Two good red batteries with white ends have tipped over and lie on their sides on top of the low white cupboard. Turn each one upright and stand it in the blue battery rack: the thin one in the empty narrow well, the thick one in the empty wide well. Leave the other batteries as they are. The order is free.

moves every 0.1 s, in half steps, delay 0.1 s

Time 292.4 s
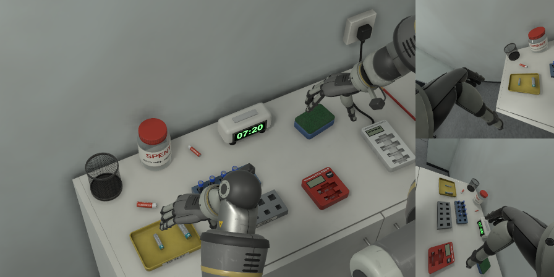C552 R568793498500600500405500533081t513490603i518589604m503589605r489590602l476588586e624686462 L492793429500600500594500467081t513510603i518411604m503411605r489410602l476412586e510787351

hold
Rm500499500
Ri498500500m500484499r500491501l500498501
Ri496500500m500463488r500464495l502480506
Ri496500500m501454468r502447472l505455497
Rm502466464r502458456l506449473
Rm501486474r502482464l503470461
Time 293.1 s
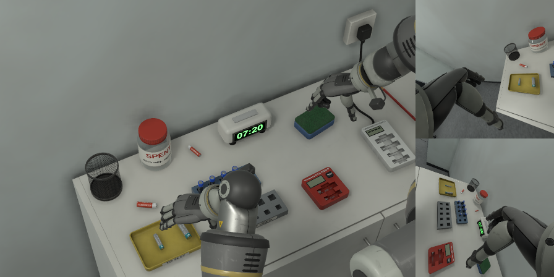C552 R568793498500600500405500533064t513490603i514589604m504544583r490541585l480552588e624686462 L492793429500600500594500467081t513510603i518411604m503411605r489410602l476412586e510787351

Rl501491470
Rm500499495l500500489
Ri499499500m500500496r500501496l501500496
R494504499499502502500t500503501i499496501
R485508499498506504500t500507501i500493501
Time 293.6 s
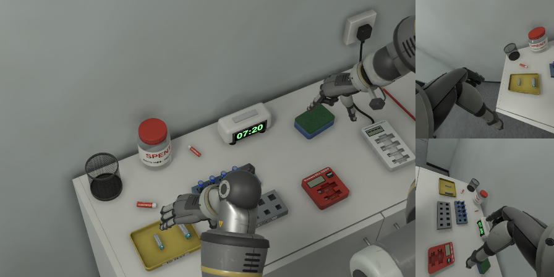C552 R568793498500600500406500533059t513490603i513586605m505537563r491534557l482532551e624686462 L492793429500600500594500467081t513510603i518411604m503411605r489410602l476412586e510787351

R470516497496512507500t500510501i500493500
R450526495492520510500t500511500i500493499e607614575
R434534491491524513500t500510500e601660590
R422538492492528514500t500510500i500494499
R415538492491530516500t500511500i500492500
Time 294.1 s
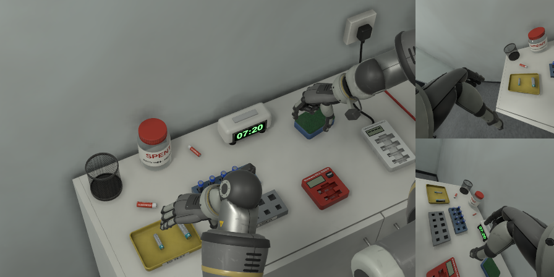C552 R555799496490599494413494548038t513504604i513574605m505537562r492534556l482533551e643709476 L492793429500600500594500467081t513510603i518411604m503411605r489410602l476412586e510787351

R413538491491532516500t500511500i500490500e471622557
R418540492491532516500t500509500i500490500
R421542491490530518500t500507500i500495500
R418540492490530518500t500502500i500495500
R418540492490530518500i500499500
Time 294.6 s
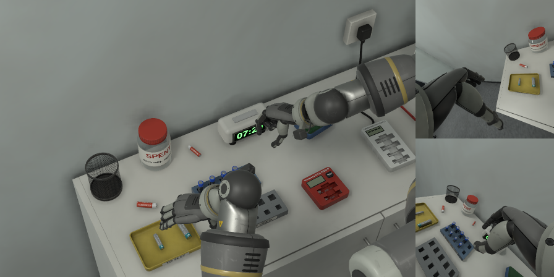C552 R529811494471595491434487574018t513518605i513561605m505537562r492534556l482533551e633751493 L492793429500600500594500467081t513510603i518411604m503411605r489410602l476412586e510787351

R419544490490530515500t500507498i500491498r500500499l500500499
R420546488490530515500t500501500i500498500r500499500
R418544487490530518500t500505499i500495499
R417542489490532518500t500498501i500502501
R417542489491532516500
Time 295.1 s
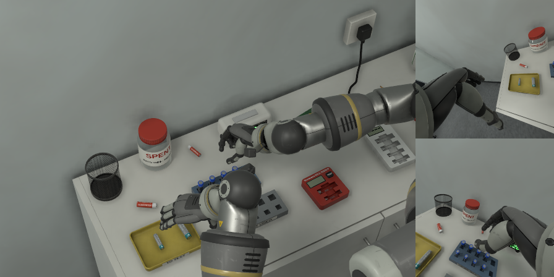C552 R508822491456589491458488590012t513522604i513556605m505537562r492533556l482533550e617777492 L492793429500600500594500467081t513510603i518411604m503411605r489410602l476412586e510787351

R417542489491530516500r500501500e417576459
R418540487490530518500e418564455
R418540487490530518500
R418544487491530516500
R420542488491530516500
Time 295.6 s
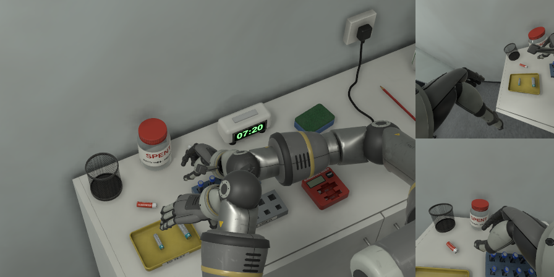C552 R484833488441581499487492599015t513520605i513558606m505537562r492534556l482533550e594798480 L492793429500600500594500467081t513510603i518411604m503411605r489410602l476412586e510787351

R429546488492528514500
R440552490493522512500
R455558494494516511500e449516452
R471560498496510507500e461510463
R484550500498506504500e476508473
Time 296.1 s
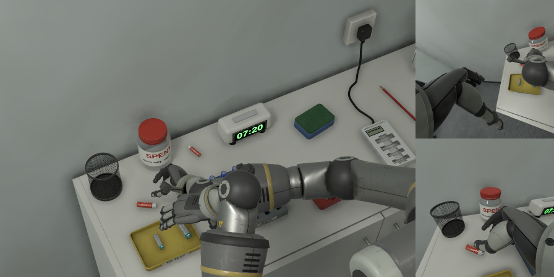C552 R467847486433574507509499600015t513520605i513558606m505537562r492534556l482533550e575807464 L492793429500600500594500467081t513510603i518411604m503411605r489410602l476412586e510787351

R494532499
R497516501500502500500
hold
R500502500
R500500500
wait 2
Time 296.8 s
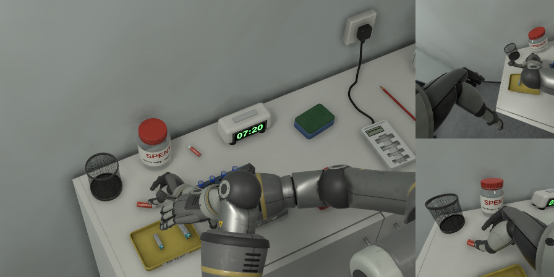C552 R466853486432573508511500599015t513520605i513558606m505537562r492534556l482533550e571808459 L492793429500600500594500467081t513510603i518411604m503411605r489410602l476412586e510787351

R501508498
R499518497
R498530495
R499538493499498502500
R500536496
R501530498
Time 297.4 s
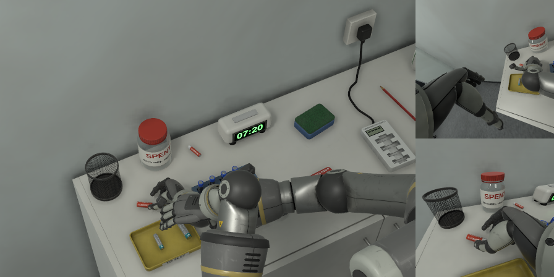C552 R466861485432573507511500599015t513520605i513558606m505537562r492534556l482533550e569810456 L492793429500600500594500467081t513510603i518411604m503411605r489410602l476412586e510787351

R500520500
R502512501
R500504500
hold
Rt499500500
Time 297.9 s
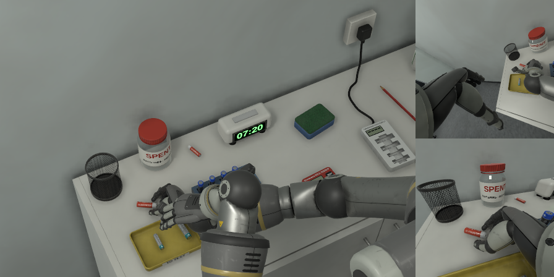C552 R466864485432573507511500599015t513520605i513558606m505537562r492534556l482533550e569811454 L492793429500600500594500467081t513510603i518411604m503411605r489410602l476412586e510787351

hold
Rt499503500i499497500
Rt499506500i499494500
Ri500494500
Rt500505500i501492500
Rt500505500i501492500
Rt500505500i501492500
Rt499503499i500495498
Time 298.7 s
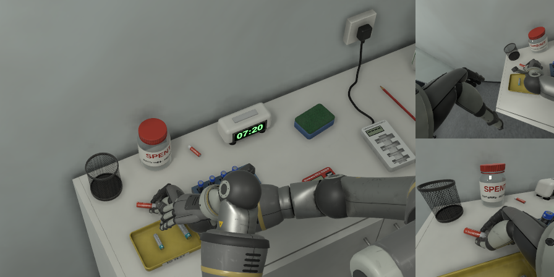C552 R466864485432573507511500599005t513526605i513551606m505537562r492534556l482533550e569811454 L492793429500600500594500467081t513510603i518411604m503411605r489410602l476412586e510787351

Rt500507497i501492496m500500498r500500498l500501499
Rm501500497l500500498
Ri501493498r500500497
R500496500t499505499i501495499m500500497l500500498
R497488501r500500498
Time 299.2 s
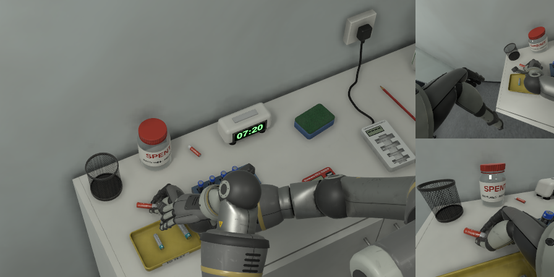C552 R466864485432573507511500599004t513526604i513549606m506537559r492534553l482533548e569811455 L492793429500600500594500467081t513510603i518411604m503411605r489410602l476412586e510787351

R497474501t500506499r500501498
R499466502
R502478501
hold
hold
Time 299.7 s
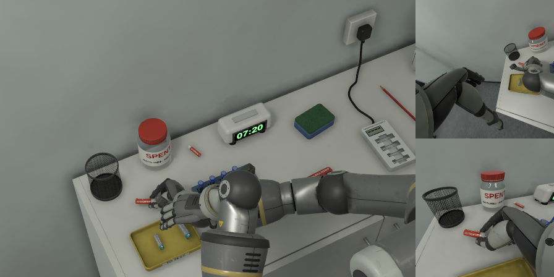C552 R466859485432573507511500599004t512526605i514549606m505537558r492535551l482533547e570810457 L492793429500600500594500467081t513510603i518411604m503411605r489410602l476412586e510787351

hold
R504492502500498496500
R507484504503496490500e504488518
R514468508507494483500
R519456511507490474500
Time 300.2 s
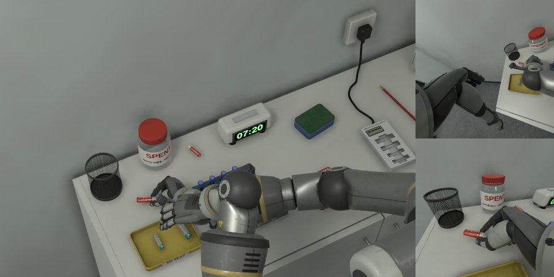C552 R467856486436576507509498600004t512526605i514549606m505537558r492535551l482533547e571809458 L492793429500600500594500467081t513510603i518411604m503411605r489410602l476412586e510787351

R521448512507486470500
R526444512510486469500t502506498
R527444513511486467500
R527444513509486466500
R527450513509486466500e502464530
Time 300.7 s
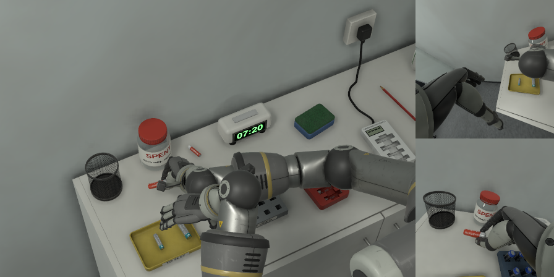C552 R475842489459591508494488599004t513526604i514549606m505537558r492535551l482533547e573802467 L492793429500600500594500467081t513510603i518411604m503411605r489410602l476412586e510787351

R529456514509486466500
R534468514509486466500
R541484513509486466500
R545492518509486466500
R546498520511486467500
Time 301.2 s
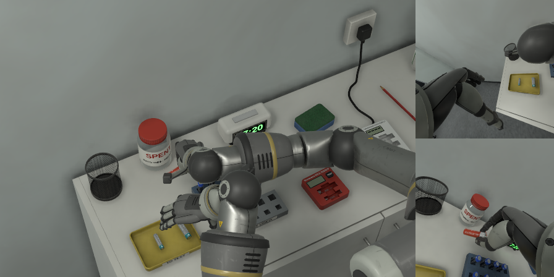C552 R485833493489598513476484596004t514526604i514549606m505537558r492535551l482533547e575794475 L492793429500600500594500467081t513510603i518411604m503411605r489410602l476412586e510787351

R547502519511486467500
R548502517509486466500
R546504516509486466500
R545504518509486466500
R547506519509486466500
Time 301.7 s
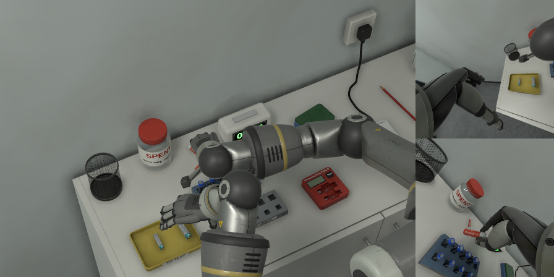C552 R499834498518596523458486590004t514526604i514549606m505537558r492535551l482533547e580791479 L492793429500600500594500467081t513510603i518411604m503411605r489410602l476412586e510787351

R547504519511486467500
R548506517511486467500e516484516
R547506519509486466500
R547504519509486466500
R547506519509486466500
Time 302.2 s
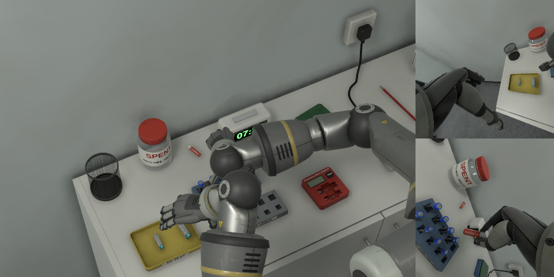C552 R513835504542583536443493582004t514526604i514549606m505537558r492535551l482533547e585787484 L492793429500600500594500467081t513510603i518411604m503411605r489410602l476412586e510787351

R541512516509488471500
R532520513508490477500
R520534509504494484500
R511544504503496490500
R504548500
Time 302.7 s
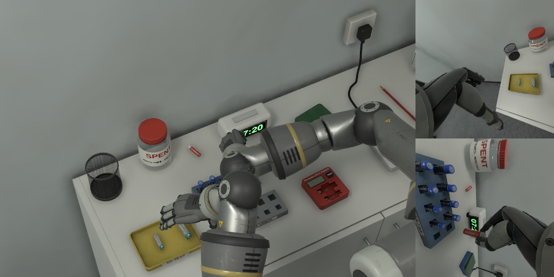C552 R523840508556569546435502576004t514527604i514549606m505537558r492535551l482533547e589787485 L492793429500600500594500467081t513510603i518411604m503411605r489410602l476412586e510787351

R502544501
R499532502
R497518501
R500508500
hold
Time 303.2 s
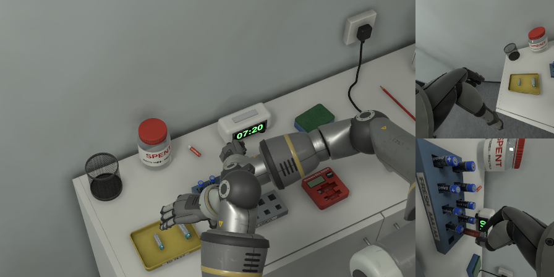C552 R523849508556569547435502576004t514526604i514549606m505537558r492535551l482533547e588791482 L492793429500600500594500467081t513510603i518411604m503411605r489410602l476412586e510787351

hold
R500500500
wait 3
R500504500t500505499
R500508500
hold
hold
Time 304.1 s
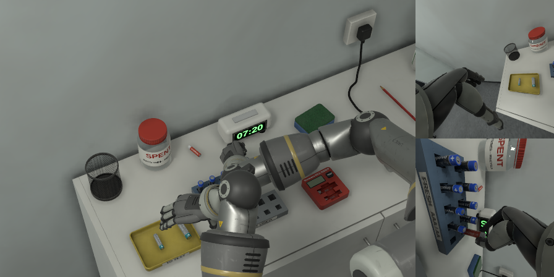C552 R523850508556569547435502576004t514526605i514549606m505537558r492535551l482533547e588792482 L492793429500600500594500467081t513510603i518411604m503411605r489410602l476412586e510787351

Rt500505499i500495498
hold
Rt500504499
Ri501496499r500500501
hold
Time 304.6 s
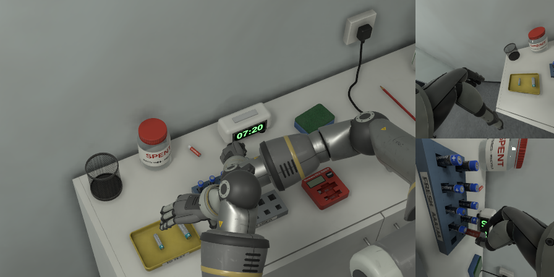C552 R523850508556569547435502576005t513526605i513549605m505537558r492535551l482533547e588792482 L492793429500600500594500467081t513510603i518411604m503411605r489410602l476412586e510787351

Rm500500501
hold
hold
R499502502
hold
R498506499
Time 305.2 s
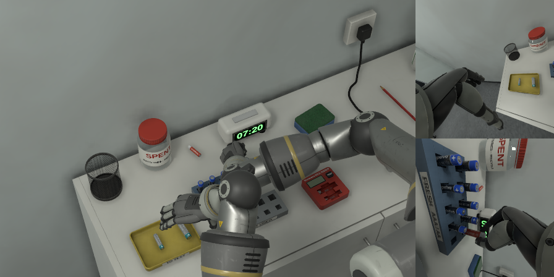C552 R523850508556569547435502576005t513526605i514549606m505537558r492535552l482533547e587792482 L492793429500600500594500467081t513510603i518411604m503411605r489410602l476412586e510787351

R498510499
R500508500
hold
hold
hold
hold
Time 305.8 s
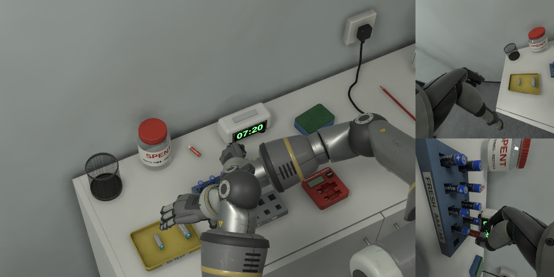C552 R523852508556569547435502576005t513526605i514549606m505537558r492535552l482533547e587792481 L492793429500600500594500467081t513510603i518411604m503411605r489410602l476412586e510787351

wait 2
R500506500499500502500
R500514500
R499516497
R499512497
R500506500
hold
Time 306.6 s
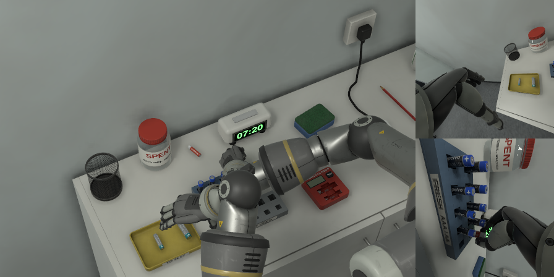C552 R523855508555569546435502576005t513526605i514549606m505537558r492535552l482533547e587794481 L492793429500600500594500467081t513510603i518411604m503411605r489410602l476412586e510787351

hold
Rt500502500i500498500
Rt501500500i500499500
Rt500499500i500501500
hold
Rt500499500i500501500
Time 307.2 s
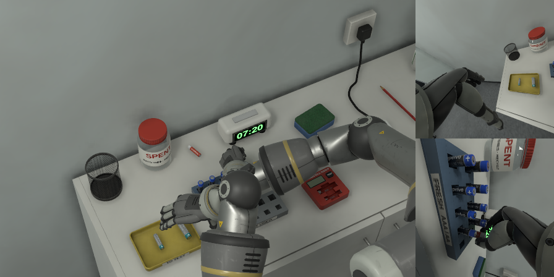C552 R523855508555569546435502576006t513525605i513550606m505537559r492535552l482533547e587794481 L492793429500600500594500467081t513510603i518411604m503411605r489410602l476412586e510787351

Rt500499500i500502500
Rt500495500i499505500
Rt500496500i499506500m500500502r500500502l500500501
Rt500498500m500499503
Rt500501500l501499502
Rr500500501l500500501
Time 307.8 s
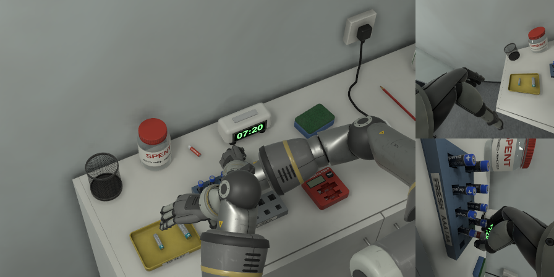C552 R523855508555569546435502576013t513521605i513557606m505536561r492535554l482532548e587794481 L492793429500600500594500467081t513510603i518411604m503411605r489410602l476412586e510787351

Rm500500501r500500501l500500501
R500498500i500500499l500500501
Rr500499501
R500494500
R500490500l500500501e499490506
R497478501
R496464500499496502500
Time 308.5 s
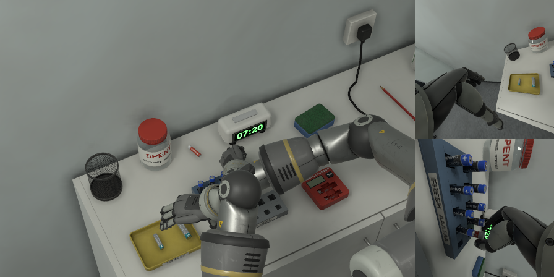C552 R523854508555569546435502576012t513522605i513556605m505536562r492534555l482532550e587793481 L492793429500600500594500467081t513510603i518411604m503411605r489410602l476412586e510787351

R495458502497490501500
R492456507496482500500 L502500501500504500500e494492494
R486462508493476501500 L500500500500508500500e491486488
R483472511490470501500 L498500499500510500500e488486484
R479480514488466500500 L500500500500512500500e488488484
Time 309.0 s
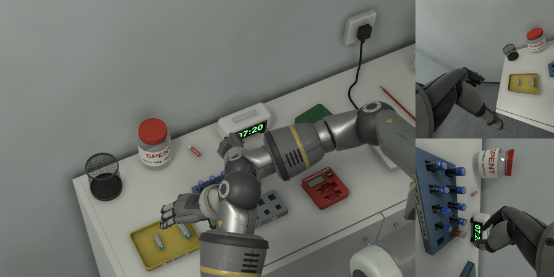C552 R520843509549571551425504566012t513522605i513556605m505536562r492534555l482532550e591787486 L492793429500600500593500464081t513510603i518411604m503411605r489410602l476412586e509785350

R479486514488466500500 L500500500500516500500e488490484
R479488514490466501500 L500500500500518500500e487488482
R481490515490466501500 L501500498500516500500e487488482
R481490515490466501500 L500498500500516500500e489488483
R479492514490466501500 L500500500500518500500e490488481
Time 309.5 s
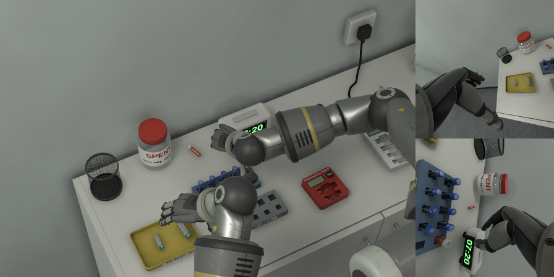C552 R514839513531577556408508538012t513522605i513556605m505536562r492534555l482532550e597781490 L492793429500600500587500451081t513510603i518411604m503411605r489410602l476412586e505782345

R479492514488466500500 L500500500500518500500e490486481
R481492515488466500500 L498500499501516498500e492486482
R481494515490464501500 L500500500501516498500e493490485
R481494515490464501500 L500500500500514500500
R481492515488466500500 L498500499500510500500
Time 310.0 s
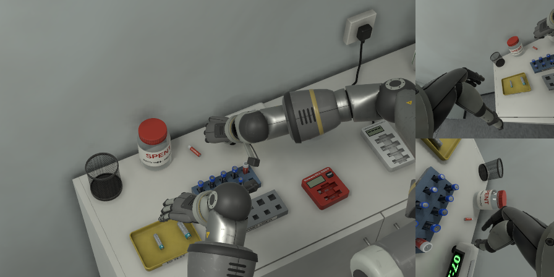C552 R508837517511583555401510505012t513522605i513556605m505536562r492534555l482532550e601776492 L492793429500600500578500438081t513510603i518411604m503411605r489410602l476412586e503779340

R479490514488466500500 L500500500500508500500
R479490514490466501500 L500500500
R481492515490466501500
R481492515488464500500
R479492514488464500500
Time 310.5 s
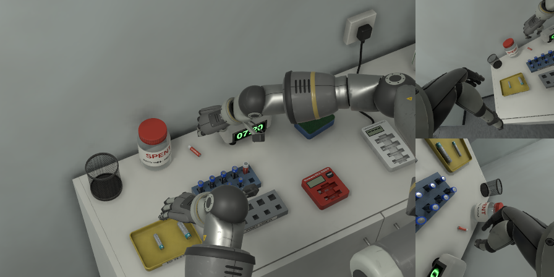C552 R501835521494588547404508472012t513522605i513556605m505536562r492534555l482532550e599773492 L492793429500600500574500433081t513510603i518411604m503411605r489410602l476412586e502779339

R478490515490466501500
R475490516490466501500
R478492515490466501500
R480494512492468502500
R485496510495476502500
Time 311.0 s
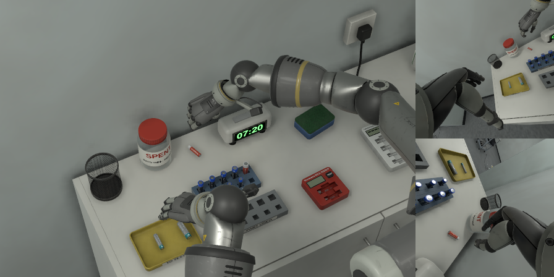C552 R494833525478592532420502440012t513522605i513556605m505536562r492534555l482532550e585776488 L492793429500600500574500433081t513510603i518411604m503411605r489410602l476412586e502779339

R492496507496484500500
R496498503498492499500
R497500501500496500500
hold
hold
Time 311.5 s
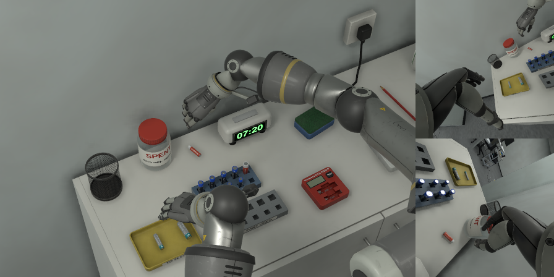C552 R492832526474593527427500431012t513522605i513556605m505536562r492534555l482532550e579776485 L492793429500600500574500433081t513510603i518411604m503411605r489410602l476412586e502779339

hold
R502506501 L500508500e501514503
R502524501e502534501 L499524502e503544511
R500544500499500497500e503564504 L498542504499500497500e502572517
R497558501e503578506 L496554503e497586519
